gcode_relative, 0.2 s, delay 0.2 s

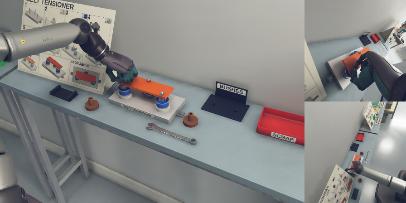R 617 76 958, -1 1 -100, 50 -87 -1, 2, tips 17 34 106, 18 58 109, 7 45 63, -10 42 56, -22 41 51. Base. Camera -100 -523 1641, 64 43 -64, 52 -85 -6

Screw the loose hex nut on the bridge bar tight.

G91 G1 X-0.1 Y0.1 Z0.3 A0.0 B0.0 C-8.0 S0.0
